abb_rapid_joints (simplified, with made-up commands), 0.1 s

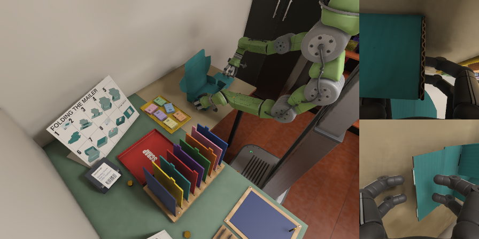R joints 16 16 31 27 64 -101 -80, 539 -189 810, 1 56 -83, 2 83 56, 46, tips 19 -31 130, 18 31 130, -18 31 131, -18 -31 130. L joints 0 -26 38 65 20 -34 -87, 554 173 816, 74 -9 -67, 2 99 -12, 4, tips 18 10 130, 18 -10 130, -18 -10 130, -18 10 130. Torso joints 811. Base. Camera 61 930 1680, 42 -50 -76, -76 -64 0
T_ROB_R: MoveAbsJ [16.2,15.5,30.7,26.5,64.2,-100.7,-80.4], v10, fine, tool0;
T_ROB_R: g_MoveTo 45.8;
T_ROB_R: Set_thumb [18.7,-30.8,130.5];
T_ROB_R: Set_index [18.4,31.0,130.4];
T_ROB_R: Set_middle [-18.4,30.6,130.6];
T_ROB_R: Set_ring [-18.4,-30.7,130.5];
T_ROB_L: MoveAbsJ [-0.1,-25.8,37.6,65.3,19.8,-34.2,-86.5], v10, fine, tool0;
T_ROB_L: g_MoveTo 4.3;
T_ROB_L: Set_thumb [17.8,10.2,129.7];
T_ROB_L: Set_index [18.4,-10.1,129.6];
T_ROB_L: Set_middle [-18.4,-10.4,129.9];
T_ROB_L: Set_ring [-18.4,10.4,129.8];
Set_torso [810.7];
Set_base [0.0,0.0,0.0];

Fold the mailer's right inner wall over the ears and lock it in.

T_ROB_R: MoveAbsJ [14.3,13.5,32.3,27.7,64.1,-100.0,-78.8], v80, fine, tool0;
T_ROB_R: g_MoveTo 46.3;
T_ROB_R: Set_thumb [18.7,-30.7,130.5];
T_ROB_R: Set_index [18.4,31.1,130.3];
T_ROB_R: Set_middle [-18.4,30.7,130.5];
T_ROB_R: Set_ring [-18.4,-30.8,130.4];
T_ROB_L: MoveAbsJ [0.3,-25.7,37.5,65.3,21.2,-34.3,-87.5], v20, fine, tool0;
T_ROB_L: g_MoveTo 0.0;
T_ROB_L: Set_thumb [18.1,-2.9,120.7];
T_ROB_L: Set_index [18.4,12.0,113.4];
T_ROB_L: Set_middle [-18.4,12.9,112.5];
T_ROB_L: Set_ring [-18.4,-13.5,111.0];
Set_base [0.2,0.0,0.0];
